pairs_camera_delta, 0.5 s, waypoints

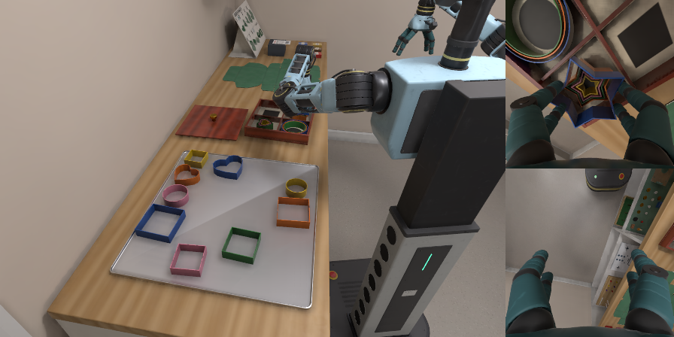R 642 -473 1265, 1 78 63, -100 6 -6, 112, tips 19 -66 131, 19 66 131, -19 66 131, -19 -66 131. L 208 -287 1403, 0 78 63, -58 -51 63, 72, tips 18 44 131, 19 -44 132, -19 -44 132, -19 44 131. Base. Camera 1589, 0 -78 -63

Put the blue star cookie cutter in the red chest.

R: position x=+0 y=+0 z=+0 rotation rx=+0.0 ry=+0.0 rz=+0.0 | L: position x=-3 y=-1 z=+2 rotation rx=-0.1 ry=-0.5 rz=-0.4 grip=-15 thumb thumb_x=+0 thumb_y=-2 thumb_z=+0 index index_x=+0 index_y=+5 index_z=+0 middle middle_x=+0 middle_y=+5 middle_z=+0 ring ring_x=+0 ring_y=-5 ring_z=+0 | base forward=+0 left=+0 turn_left=+0.0
